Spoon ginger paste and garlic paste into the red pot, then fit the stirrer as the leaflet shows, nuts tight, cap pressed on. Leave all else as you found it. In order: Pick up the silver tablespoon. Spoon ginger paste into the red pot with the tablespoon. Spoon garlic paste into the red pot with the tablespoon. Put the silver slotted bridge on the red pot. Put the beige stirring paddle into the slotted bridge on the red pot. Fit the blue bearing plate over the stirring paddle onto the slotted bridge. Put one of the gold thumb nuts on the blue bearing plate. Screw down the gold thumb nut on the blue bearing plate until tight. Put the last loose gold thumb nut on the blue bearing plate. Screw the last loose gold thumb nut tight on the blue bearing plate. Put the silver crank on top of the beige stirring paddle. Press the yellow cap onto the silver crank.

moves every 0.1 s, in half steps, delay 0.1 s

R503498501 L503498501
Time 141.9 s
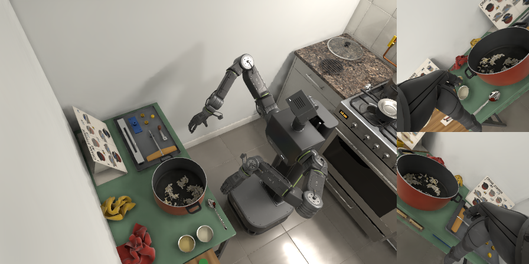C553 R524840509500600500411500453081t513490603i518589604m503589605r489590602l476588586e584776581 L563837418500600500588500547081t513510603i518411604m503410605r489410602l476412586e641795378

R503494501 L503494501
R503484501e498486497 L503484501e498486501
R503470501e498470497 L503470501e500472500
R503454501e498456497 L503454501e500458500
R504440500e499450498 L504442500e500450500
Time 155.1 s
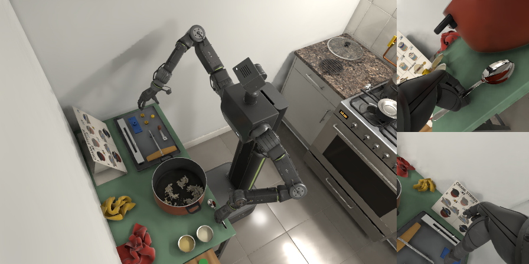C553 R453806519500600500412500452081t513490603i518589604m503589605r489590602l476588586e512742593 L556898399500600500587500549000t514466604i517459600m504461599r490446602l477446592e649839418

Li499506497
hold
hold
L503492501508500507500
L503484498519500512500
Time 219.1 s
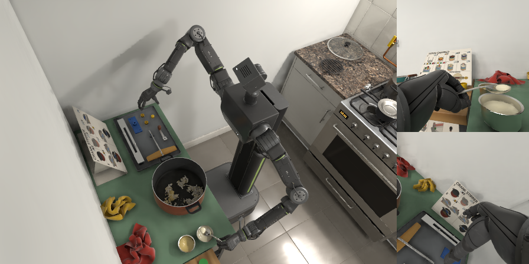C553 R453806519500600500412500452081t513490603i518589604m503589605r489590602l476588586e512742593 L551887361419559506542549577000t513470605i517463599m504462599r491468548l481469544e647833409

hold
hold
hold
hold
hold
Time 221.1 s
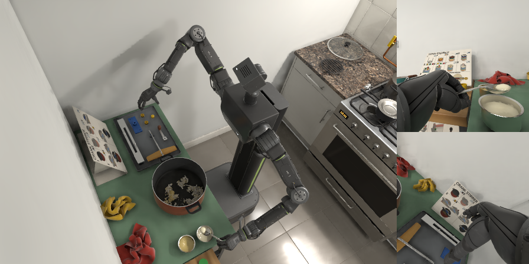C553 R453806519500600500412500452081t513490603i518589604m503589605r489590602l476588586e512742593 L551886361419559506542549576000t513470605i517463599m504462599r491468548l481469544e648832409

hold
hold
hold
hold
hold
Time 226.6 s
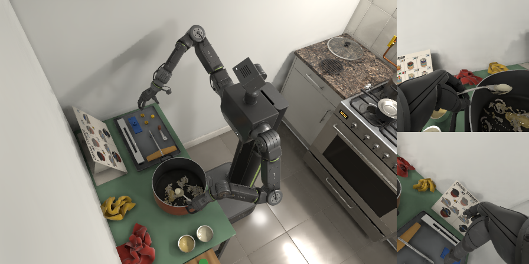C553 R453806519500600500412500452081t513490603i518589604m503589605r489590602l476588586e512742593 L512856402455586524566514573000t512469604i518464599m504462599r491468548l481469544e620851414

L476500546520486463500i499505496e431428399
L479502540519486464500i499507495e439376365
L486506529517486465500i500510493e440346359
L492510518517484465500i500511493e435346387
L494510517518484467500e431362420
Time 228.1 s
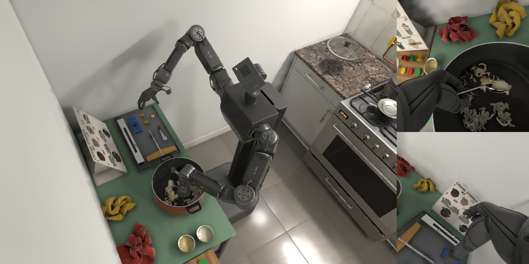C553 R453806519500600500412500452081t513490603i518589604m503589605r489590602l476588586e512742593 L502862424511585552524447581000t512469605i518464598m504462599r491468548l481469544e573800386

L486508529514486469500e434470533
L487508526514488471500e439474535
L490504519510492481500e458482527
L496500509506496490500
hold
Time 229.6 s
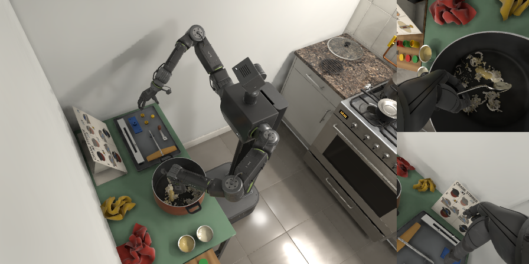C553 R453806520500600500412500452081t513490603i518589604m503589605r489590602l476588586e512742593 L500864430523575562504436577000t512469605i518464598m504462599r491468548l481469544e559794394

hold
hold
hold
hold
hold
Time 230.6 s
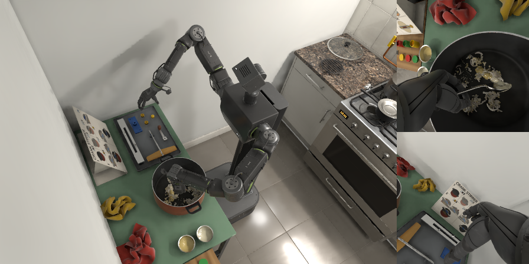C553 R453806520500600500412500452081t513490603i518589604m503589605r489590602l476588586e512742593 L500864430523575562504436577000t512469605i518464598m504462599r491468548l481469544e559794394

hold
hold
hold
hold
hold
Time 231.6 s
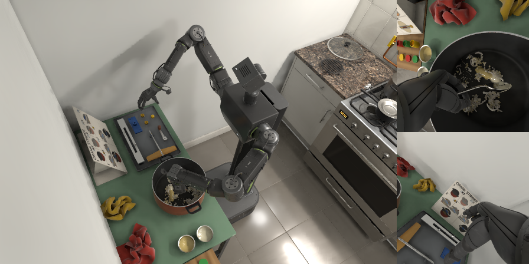C553 R453806520500600500412500452081t513490603i518589604m503589605r489590602l476588586e512742593 L500864430523575562504436577000t512469605i518464598m504462599r491468548l481469544e559794394

hold
hold
hold
hold
hold
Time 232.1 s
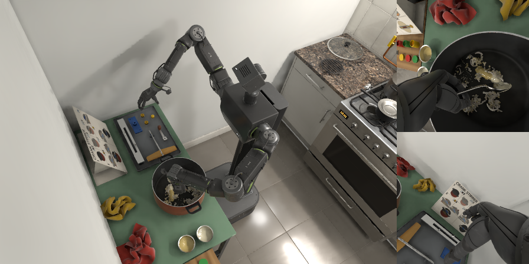C553 R453806520500600500412500452081t513490603i518589604m503589605r489590602l476588586e512742593 L500864430523575562504436577000t512469605i518464598m504462599r491468548l481469544e559794394

hold
hold
hold
hold
hold
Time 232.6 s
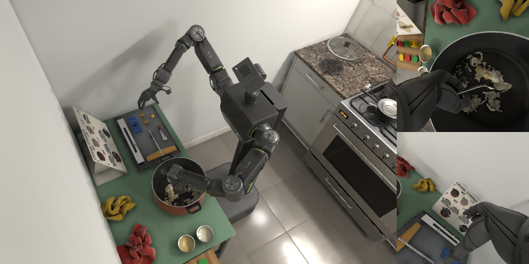C553 R453806520500600500412500452081t513490603i518589604m503589605r489590602l476588586e512742593 L500864430523575562504436577000t512469605i518464598m504462599r491468548l481469544e559794394

hold
hold
hold
hold
hold
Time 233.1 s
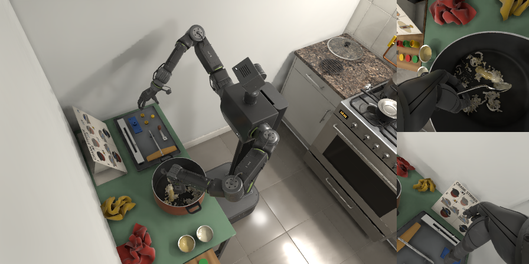C553 R453806520500600500412500452081t513490603i518589604m503589605r489590602l476588586e512742593 L500864430523575562504436577000t512469605i518464598m504462599r491468548l481469544e559794394

hold
hold
hold
hold
hold
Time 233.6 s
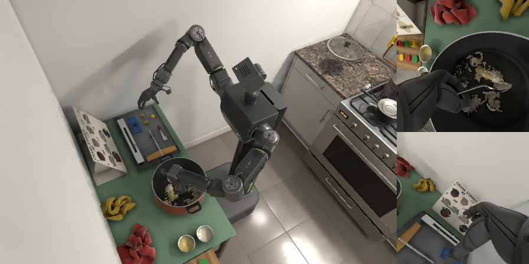C553 R453806520500600500412500452081t513490603i518589604m503589605r489590602l476588586e512742593 L500864430523575562504436577000t512469605i518464598m504462599r491468548l481469544e559794394

hold
hold
hold
hold
hold
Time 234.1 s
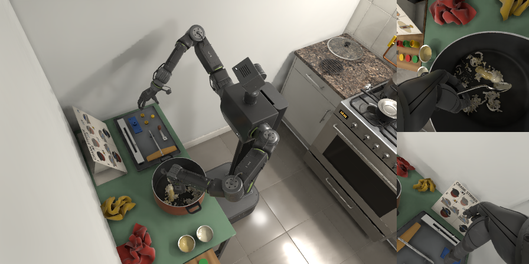C553 R453806520500600500412500452081t513490603i518589604m503589605r489590602l476588586e512742593 L500864430523575562504436577000t512469605i518464598m504462599r491468548l481469544e559794394

hold
hold
hold
hold
hold
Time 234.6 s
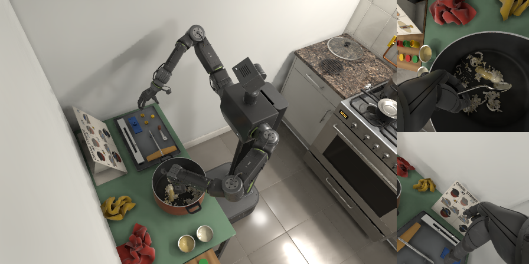C553 R453806520500600500412500452081t513490603i518589604m503589605r489590602l476588586e512742593 L500864430523575562504436577000t512469605i518464598m504462599r491468548l481469544e559794394

hold
hold
hold
hold
hold
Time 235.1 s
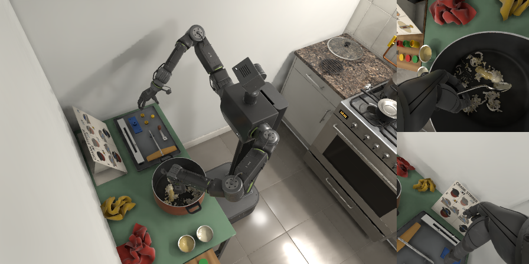C553 R453806520500600500412500452081t513490603i518589604m503589605r489590602l476588586e512742593 L500864430523575562504436577000t512469605i518464598m504462599r491468548l481469544e559794394

hold
hold
hold
hold
hold
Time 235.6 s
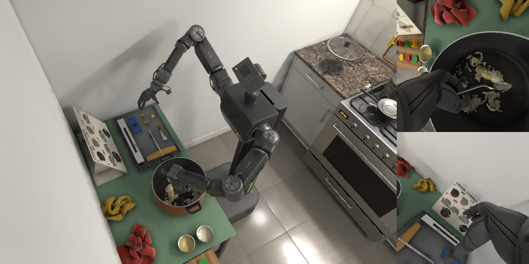C553 R453806520500600500412500452081t513490603i518589604m503589605r489590602l476588586e512742593 L500864430523575562504436577000t512469605i518464598m504462599r491468548l481469544e559794394

hold
hold
hold
hold
hold
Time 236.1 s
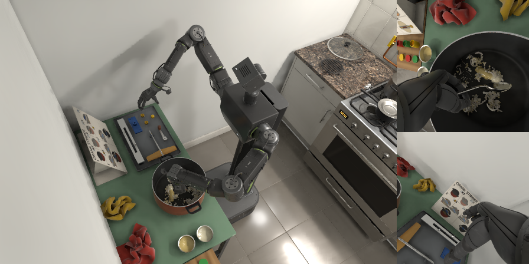C553 R453806520500600500412500452081t513490603i518589604m503589605r489590602l476588586e512742593 L500864430523575562504436577000t512469605i518464598m504462599r491468548l481469544e559794394

hold
hold
hold
hold
hold
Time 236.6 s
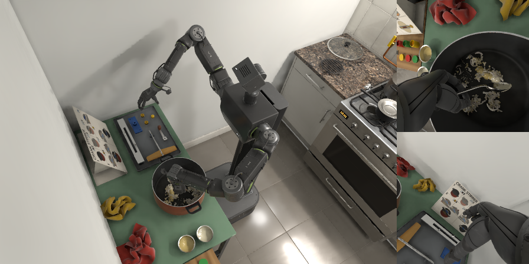C553 R453806520500600500412500452081t513490603i518589604m503589605r489590602l476588586e512742593 L500864430523575562504436577000t512469605i518464598m504462599r491468548l481469544e559794394

hold
hold
hold
L510488485495504512500e514478488
L517476469488510523500e533458474
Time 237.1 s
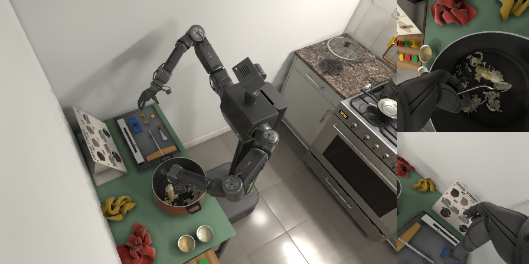C553 R453806520500600500412500452081t513490603i518589604m503589605r489590602l476588586e512742593 L500864430522576562505436577000t512469605i518464598m504462599r491468548l481469544e559794394

L525468460483514531500e550444467
L530466460482516533500e556444468
L530466460484518532500e563452469
L530466460484518532500e568464470
L527464459484518532500
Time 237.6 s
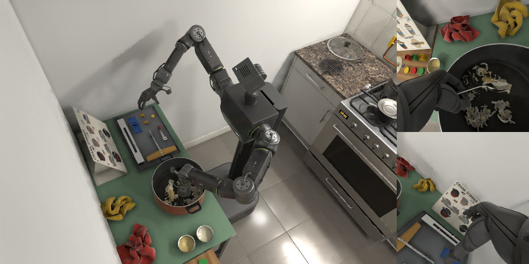C553 R453806520500600500412500452081t513490603i518589604m503589605r489590602l476588586e512742593 L504858421510586551526449582000t512470605i518464598m504462599r491468548l481469544e569784387

L525464460483516535500
L525466460483516535500
L525466460482516533500
L525468460482516533500
L525470463484516532500
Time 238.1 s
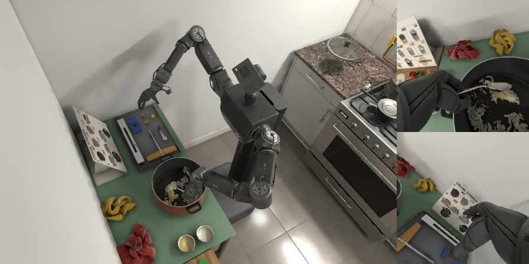C553 R453806519500600500412500452081t513490603i518589604m503589605r489590602l476588586e513743593 L508851412493592539547468582000t512470605i518464598m504462599r491468548l481469544e585781381

L520480475488512523500
L513488486
hold
hold
hold
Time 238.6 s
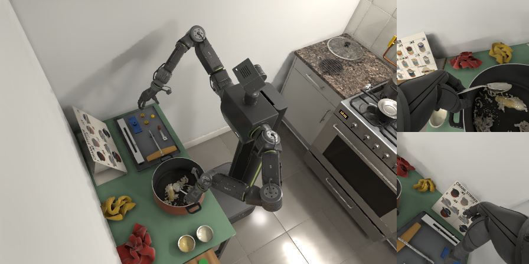C553 R453806519500600500412500452081t513490603i518589604m503589605r489590602l476588586e513743593 L510848407484593534555480581000t512470605i518464598m504462599r491468548l481469544e596782379

hold
hold
hold
hold
L501500502
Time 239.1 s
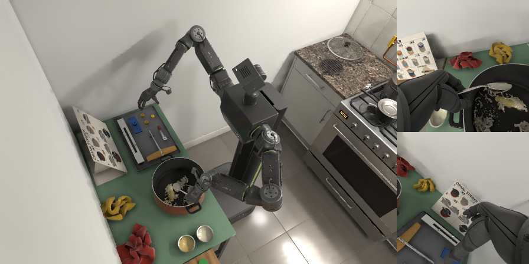C553 R453806519500600500412500452081t513490603i518589604m503589605r489590602l476588586e513743593 L510848407484593534555480581000t512470605i518464598m504462599r491468548l481469544e597782379

L499500505500502500500
L495498515498506501500e488512500
L489498525497512502500e484520500
L484498537494520501500e479528500
L478498547491526501500e469536502
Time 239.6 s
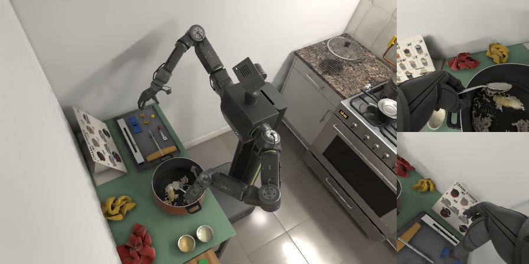C553 R453806519500600500412500452081t513490603i518589604m503589605r489590602l476588586e512742593 L509848410485593534559481579000t512470605i518464598m504462599r491468548l481469544e595783379

Re498502497 L475494556489532502500e464546505
L471490563488536503500e461556508
L471488565484538504500e460570511
L470482564482540505500e461580516
L470478556482540508500e466592522
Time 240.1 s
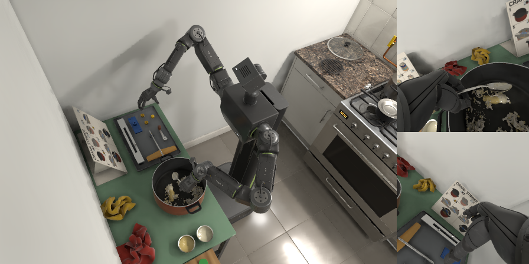C553 R453806519500600500412500452081t513490603i518589604m503589605r489590602l476588586e512742593 L503846422492596527577488563000t512470605i518464598m504462599r491468548l481469544e588793380

L475472540478538510500e476602527
L482472513476534514500e496608530
L496474472471528517500e526610529
L514484432472518519500e556608530
L530496404473506518500e578604531
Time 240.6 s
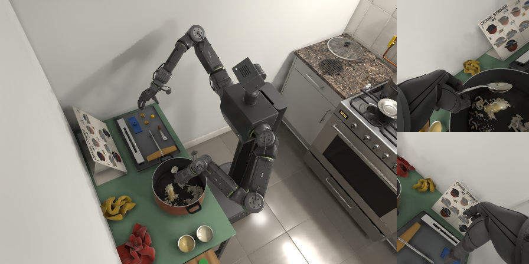C553 R453806520500600500412500452081t513490603i518589604m503589605r489590602l476588586e512742593 L499841425489599513591505542000t512470605i518464598m504462599r491468548l481469544e585813386

L548510387476496514500e593594537
L566520377477490513500e609578537
L580528371478486510500e622558536
L590532372480484509500e627540536
L595530381482482508500e622526536
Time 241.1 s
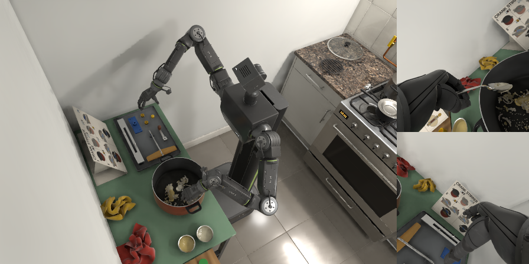C553 R453806519500600500412500452081t513490603i518589604m503589605r489590602l476588586e512742593 L509844401479598497588520543000t512470605i518464598m504462599r491468548l481469544e605832392

L599528390483482507500e615516540
L600524401485482506500e605512543
L601520410484484504500e596508546
L600518417486484503500e588506549
L600514424488484503500e580504551
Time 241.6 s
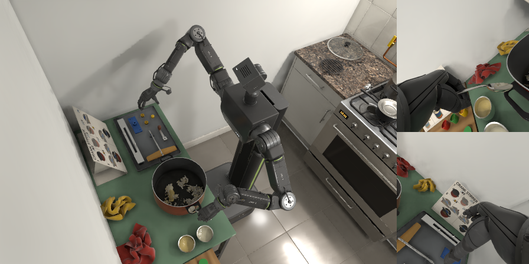C553 R453806519500600500412500452081t513490603i518589604m503589605r489590602l476588586e512742593 L529849378475596484581530550000t512470605i517464598m504462599r491468548l481469544e630836400

L596510431488484503500e571502551
L592506440490486503500e563500549
L585504447492488502500i499501499e553498544
L573502458494490501500i499502498
L557498467494492501500i499504497
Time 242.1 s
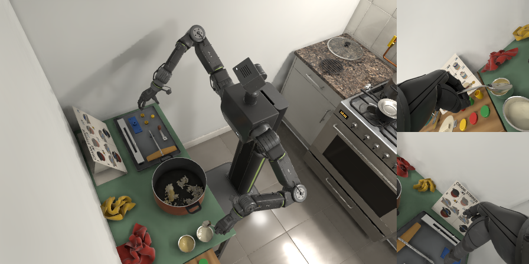C553 R453806519500600500412500452081t513490603i518589604m503589605r489590602l476588586e512742593 L549851363475594475575535556000t512469605i517463599m504462599r491468548l481469544e645836411

L539496480i500504498
L524498489
Li499503499
hold
hold
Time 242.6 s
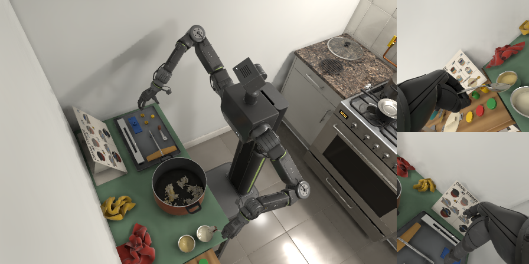C553 R453806519500600500412500452081t513490603i518589604m503589605r489590602l476588586e512742593 L555851359475593472574537557000t512469604i517462599m504461599r491468548l481469544e650835415

L501498502
hold
hold
hold
hold
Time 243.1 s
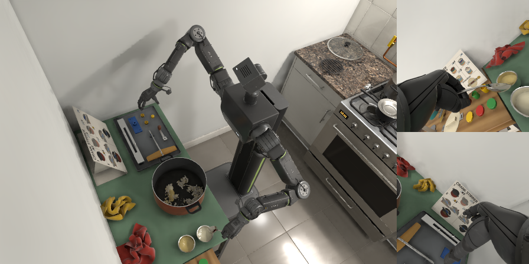C553 R453806519500600500412500452081t513490603i518589604m503589605r489590602l476588586e512742593 L555851359475593472574537557000t512468604i517462599m504461599r491468548l481469544e650835415

L492520507492498491500
L483544510486498480500
L477558513483498475500
L477558513485500474500
L485544511489500481500
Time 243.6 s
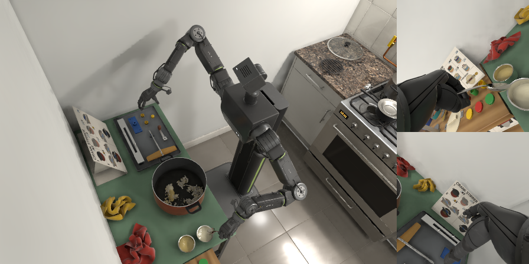C553 R453806519500600500412500452081t513490603i518589604m503589605r489590602l476588586e512742593 L553858360485593465577533555000t512468604i517462599m504461599r491468548l481469544e647838414

L492526507493500488500
L498510504
hold
hold
hold
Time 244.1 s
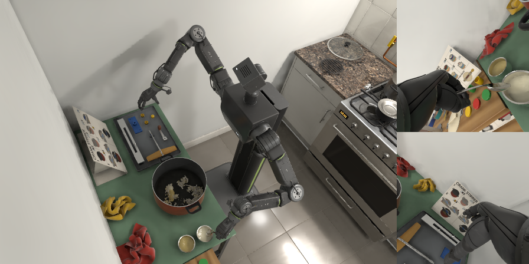C553 R453806519500600500412500452081t513490603i518589604m503589605r489590602l476588586e512742593 L551863361492592461579529554000t512468604i517462599m504461599r491468548l481469544e644840414

hold
hold
hold
hold
hold
